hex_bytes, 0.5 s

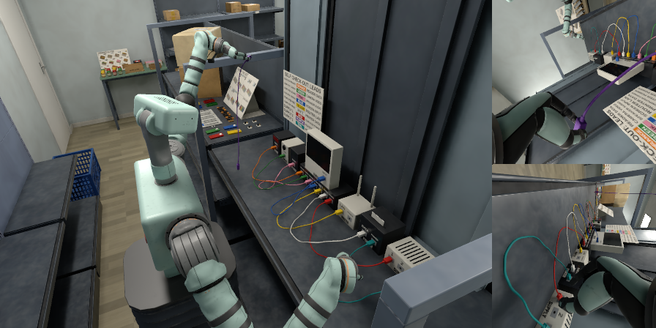R 278 762 583, 68 72 11, -16 0 99, 14, tips 12 20 105, 13 58 105, 5 36 62. L -15 309 1357, 86 38 34, -37 0 93, 5, tips 13 -27 104, 13 -51 105, 6 -38 53. Base. Camera 882, -4 53 85, 100 7 0

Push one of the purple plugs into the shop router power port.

800800800800800800D16800800800800800800800800800800800800800800800FFF800800800800800800800800800800800800
